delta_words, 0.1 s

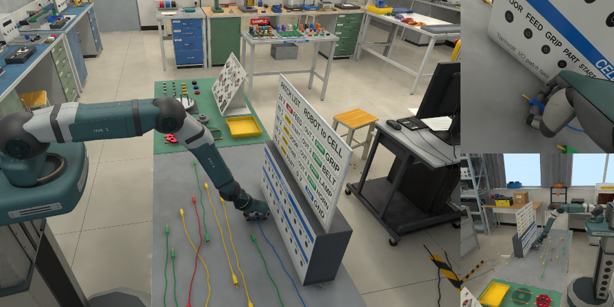R 111 894 794, -2 100 7, 98 0 19, 2, tips 18 34 106, 18 57 108, 6 44 69. Base. Camera 889, 1 58 81, 100 -1 0

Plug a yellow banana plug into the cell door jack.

R away 1 tipaway 0 close 2t500510495i502489494m500500498 B500500500
